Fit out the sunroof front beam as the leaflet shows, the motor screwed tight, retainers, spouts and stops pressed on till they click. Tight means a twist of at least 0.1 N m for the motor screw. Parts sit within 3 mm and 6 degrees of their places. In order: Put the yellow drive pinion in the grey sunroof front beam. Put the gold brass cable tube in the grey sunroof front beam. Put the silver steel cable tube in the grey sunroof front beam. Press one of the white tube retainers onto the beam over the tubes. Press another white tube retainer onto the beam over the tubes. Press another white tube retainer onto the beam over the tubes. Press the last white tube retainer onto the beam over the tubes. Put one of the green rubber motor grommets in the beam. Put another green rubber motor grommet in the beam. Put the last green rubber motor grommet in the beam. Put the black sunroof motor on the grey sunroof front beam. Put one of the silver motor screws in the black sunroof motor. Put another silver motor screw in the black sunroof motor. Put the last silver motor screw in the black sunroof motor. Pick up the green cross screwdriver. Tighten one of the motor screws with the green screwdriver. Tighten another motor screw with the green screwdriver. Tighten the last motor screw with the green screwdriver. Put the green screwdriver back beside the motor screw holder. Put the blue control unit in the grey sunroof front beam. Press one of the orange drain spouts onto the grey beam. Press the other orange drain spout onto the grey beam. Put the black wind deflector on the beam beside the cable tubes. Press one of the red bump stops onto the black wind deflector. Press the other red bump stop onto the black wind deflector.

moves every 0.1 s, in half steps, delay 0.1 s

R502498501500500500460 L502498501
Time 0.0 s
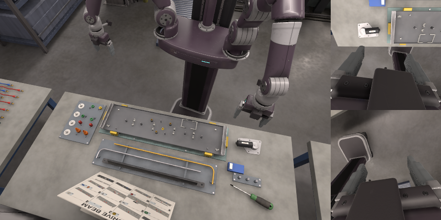C560 R406695461500600500409500541094e447581464 L581677339500600500409500541094e582571388

R500506487500502500460
R493520467500506500460
R487534445500510500475 L502500501
R482542428500512500500
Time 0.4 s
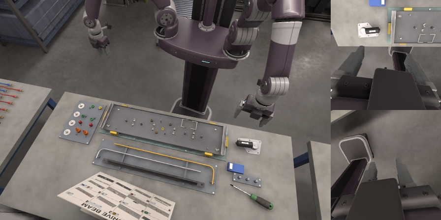C560 R405698456500600500410500544032e445583462 L581677339500600499409500541094e582571388

R481546420499512502500
R479548419499512502500
R479548419499512502500
R482548418499514502500
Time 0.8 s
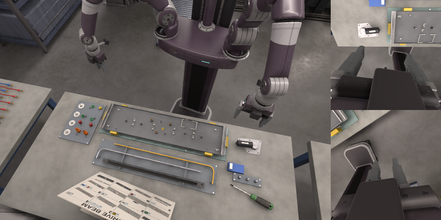C560 R401709438500600501415500552030e438592451 L581677339500600499409500541094e582571388

R482548418499514502500
R479546419499512502500
R479546419497512500500
R479548419496514502500
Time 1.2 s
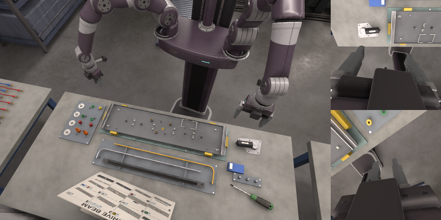C560 R396720419501600501420500560030e434605439 L581677339500600499409500541094e582571388

R480552421498512503500
R484556429499512502500
R489558446499508502500
R492558468498504503500
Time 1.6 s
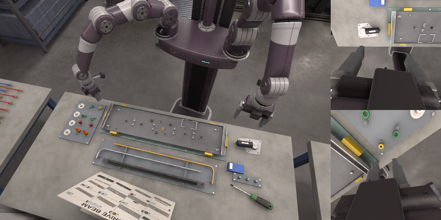C560 R392732403501600501426500568030e431621428 L581677339500600499409500541094e582571388

R495550484
R499536494499502502500
R500520500
hold
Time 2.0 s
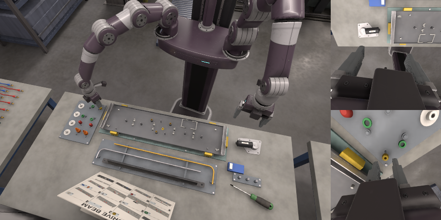C560 R392742399500600501428500569030e431633425 L581677339500600499409500541094e582571388

hold
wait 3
R503498502
R503496502
R503496502
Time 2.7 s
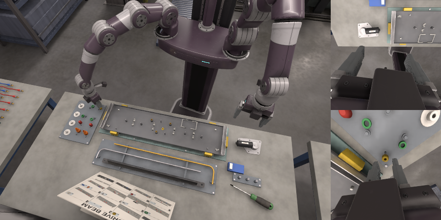C560 R391743399500600500428500569030e431634425 L581677339500600500409500541094e582571388

hold
hold
R502502501
R502522501
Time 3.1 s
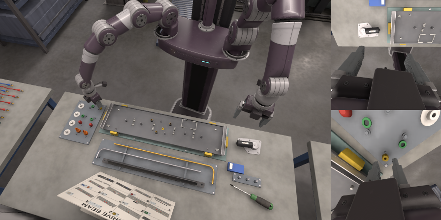C560 R392743399500600500428500569030e431634425 L581677339500600500409500541094e582571388

R501542498498500499500
R501542498
R500530500
R502516501
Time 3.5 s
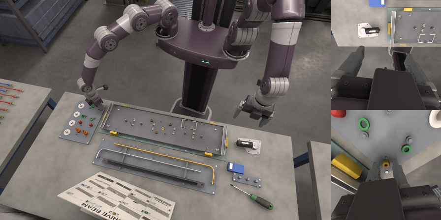C560 R391751399501600500428501569030e430641425 L581677339500600500409500541094e582571388

hold
hold
R502498501499500502470
R502498501
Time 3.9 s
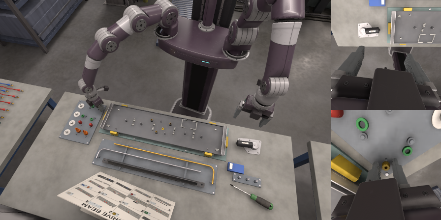C560 R391752399500600500428500569030e430644425 L581677339500600499409500541094e582571388

hold
hold
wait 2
R500472500
R500444500500498500500
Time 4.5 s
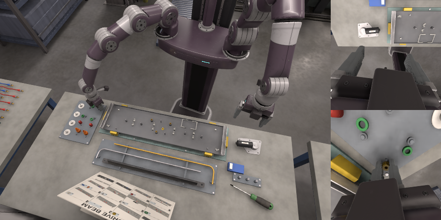C560 R392752399500600499428500569017e430643425 L581677339500600500409500541094e582571388

R508420499
R522408494
R553430480501496498500
R583462468501494498500
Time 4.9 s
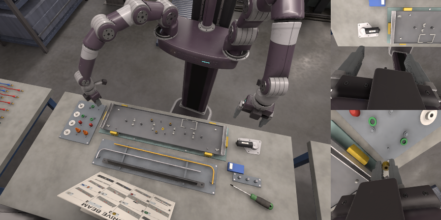C560 R394735398499600499427500568017e432627425 L581677339500600500409500541094e582571388

R598484461501492498500
R604494459501492498500
R604498459500492497500
R603498461500492497500
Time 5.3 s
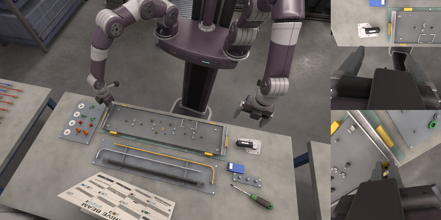C560 R416732389499600500423499564017e442617418 L581677339500600500409500541094e582571388

R603498461498492499500
R604498459498492499500
R604498459500492497500
R604498459501492498500
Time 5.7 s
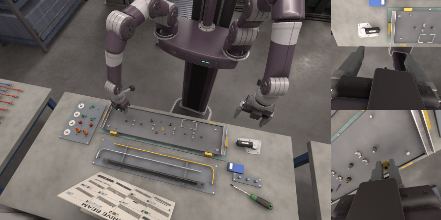C560 R438732380499600500419500559017e455614409 L581677339500600500409500541094e582571388

R603500461500492500500
R603500461498492499500
R603498461500492497500
R600498461500492497500
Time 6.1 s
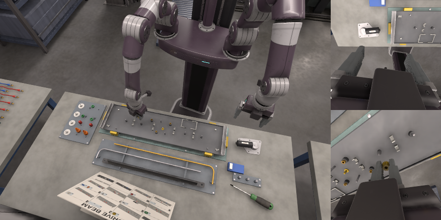C560 R461732371499600500416499554017e470613402 L581677339500600500409500541094e582571388

R600500461498492499500
R598500461498492499500
R587506466500494497500
R571514474500494497500
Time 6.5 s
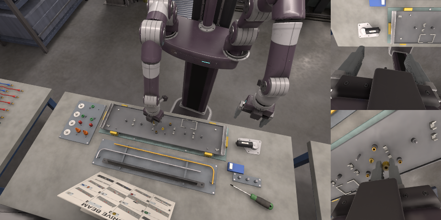C560 R482732363499600500413499549017e485614397 L581677339500600500409500541094e582571388

R541522486
R516526495
R504518501
hold
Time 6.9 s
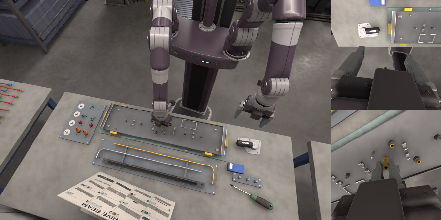C560 R490737359500600500412500547017e492619394 L581678339500600500409500541094e582571388

hold
hold
R500502503
R502506504
R500508503499500502500
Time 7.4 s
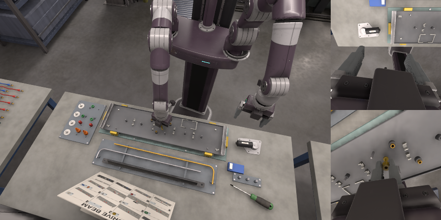C560 R491738360500600500412500548017e492620394 L581677339500600500409500541094e582571388

R500508503
R500506503
R500506503
R499504502
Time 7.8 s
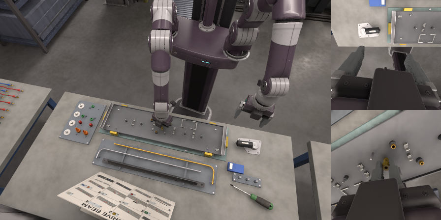C560 R491740360500600500412500548017e492621394 L581677339500600500409500541094e582571388

hold
hold
hold
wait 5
R498500503 L485518493500518500460
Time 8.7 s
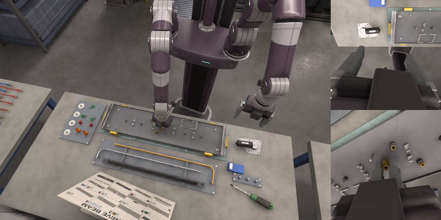C560 R491741360500600500412500548017e492622393 L581677339500600500409500541094e582571388

L471542482500538500460
R499502502 L459560474500552500460
R499504502 L450570469500562500470
L448574470499566502500
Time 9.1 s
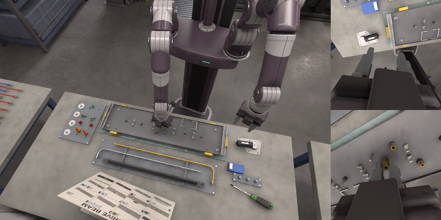C560 R491741360500600499412500548017e492623393 L576686335500600500422500562045e579577380

R500502503 L446574471499568502500
R500502503 L448574470497566500500
R499502504 L446578469497568500500
R499502504 L446576469499568502500
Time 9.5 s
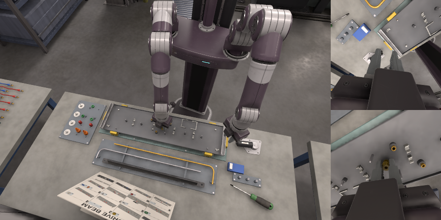C560 R491742360500600499412500548017e492623393 L564703327500600501461499592024e572590368

R499502502 L447576467499568502500
R500502503 L449574468499566502500
R500502503 L449572471499564502500
R500502503 L455562473496556502500
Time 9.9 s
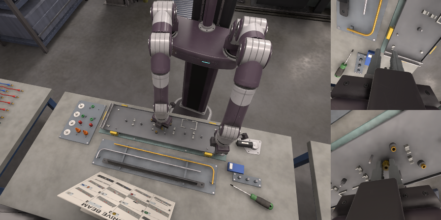C560 R491743360500600500412500548017e492624393 L553720319500600501512498599024e564607359

R499502502 L464550478496546502500
L474536485499536502500
R500500503500500500510 L482524491499524502500
R500500503500500500508 L491512495497512500500
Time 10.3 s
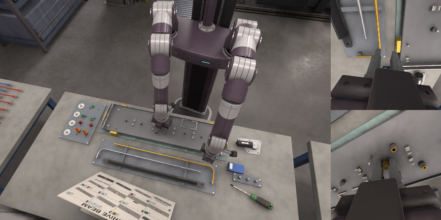C560 R491744360500600500412500548017e492625393 L545732314500600501546499589024e558621356

hold
hold
R499494502500502500500
R496472502500508500500
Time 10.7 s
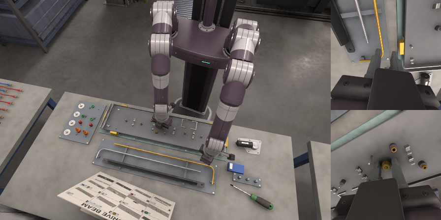C560 R491744360500600500412500548027e492625393 L544734313500600500551500586024e558623355

R489452501500520500500
R476454505500546500500
R465464503500570500500
R459478501500578500500
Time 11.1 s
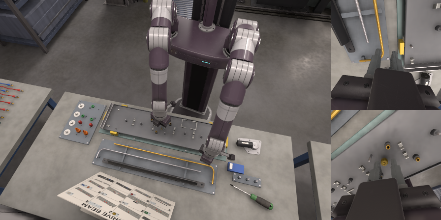C560 R488736360500600500423500563025e490618395 L544734313500600500551500586024e558623355

R457490500500580500500
R459496501500580500500
R460498502500582500500
R462498504500580500500
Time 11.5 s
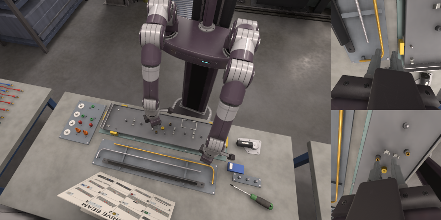C560 R479733359500600500474500596025e484616396 L544734313500600500551500586024e558623355

R463498502500574503500
R466498502500566503500
R472498501499556502500
R482498501500540500500
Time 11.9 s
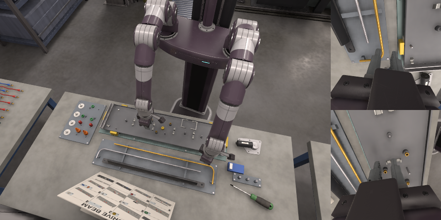C560 R470733359500600500531500595025e479617396 L544734313500600500551500586024e558623355

R488498503500526500500
hold
R499498502
R502498501500500500500
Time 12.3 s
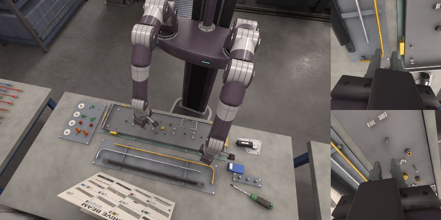C560 R467733359500600500551500586025e477618397 L544734313500600500551500586024e558623355

hold
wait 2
L499496504
hold
hold
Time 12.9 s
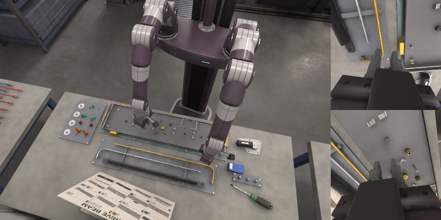C560 R467733359500600501551500586025e477618397 L544733313500600500551500586024e558623355

L502498504
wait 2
B502497504
B507488514
R496500502 B514475528
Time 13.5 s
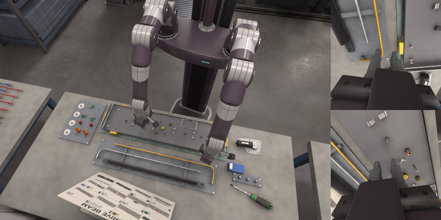C560 R468733359500600501550500587025e477618396 L544733313500600500550500586024e558622355

L492498501 B521464540
B527456549
B529452555
B529452555
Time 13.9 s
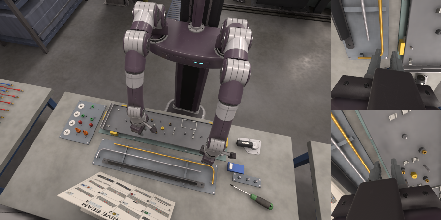C560 R463733348500600500540500592025e467618386 L544733312500600500540500592024e552623355

B527456550
B522463543
B515474531
B508486515
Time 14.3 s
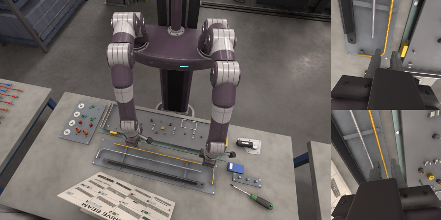C560 R458733333500600501525499597025e458618372 L544733310500600500526500597024e547622354

hold
R506496505
hold
hold
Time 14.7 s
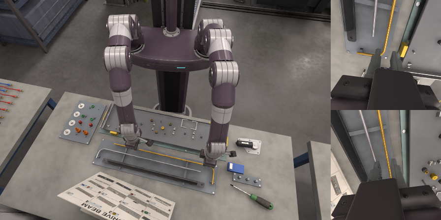C560 R458733331500600500523500597025e456618370 L545733310500600500523500597024e546622354

hold
hold
hold
hold
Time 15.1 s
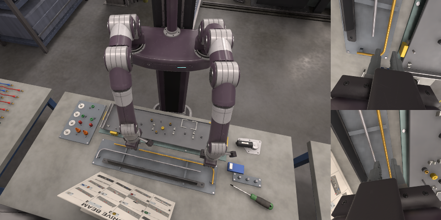C560 R458733330500600501523499597025e456618369 L544733310500600500523500597024e546622354

R500500503 L500500503
R500520503 L499520502
R499540504 L498538503
R499546504 L496544502
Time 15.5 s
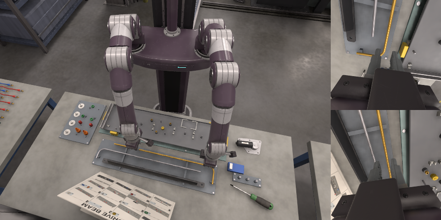C560 R458735331500600501523500597025e456620369 L545735310500600500523500597024e546624354

R500544503 L496544502
R499540504498502499500 L499540502
R499534504 L500532503
R500528503 L500526503
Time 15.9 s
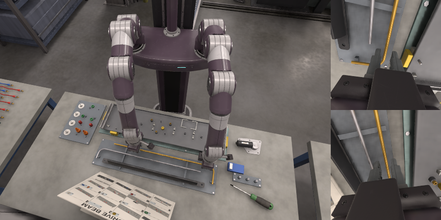C560 R458745331500600501523499597025e456628367 L544745310500600501523499597024e545633352

R500522503 L500520503
R499510502 L500510503
hold
hold
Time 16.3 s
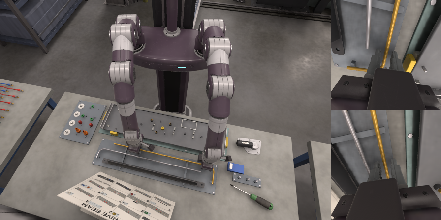C560 R458751331500600501524499597025e456633367 L544750310500600500523500597024e545638352

R500498503500500500475 L499496502500502500476
hold
hold
hold
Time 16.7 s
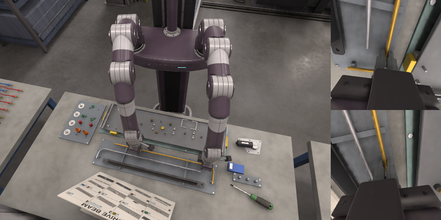C560 R458750331500600501524499597007e456633367 L544750310500600500524500597007e545638352

hold
hold
R499468502 L500468503
R501438506 L501438506500500500500
R505426526500498500500 L505426526
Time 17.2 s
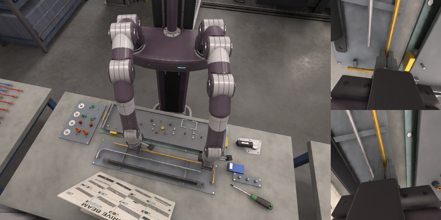C560 R458746331500600500523500597007e456631367 L544746309500600500523500597007e545635352

R513434553 L511432554
R520458579 L518456579
R523484598 L521484597502500501500
R525496605 L524496604
